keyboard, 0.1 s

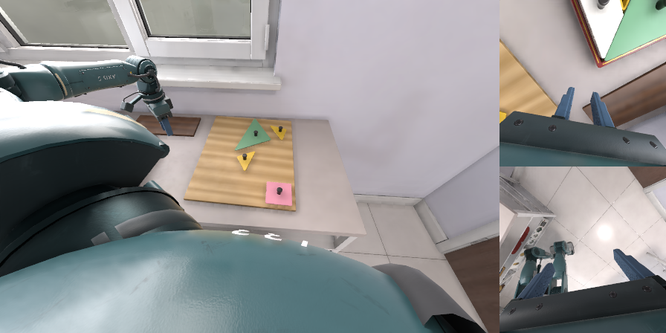R 461 214 -126, 0 100 0, 77 0 -64, 110. L -304 422 533, -1 100 0, -64 0 77, 32. Base. Head 40 50. Camera 524, 0 77 64, 100 0 0

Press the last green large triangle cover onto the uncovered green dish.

L> d21 f1 w3 e4
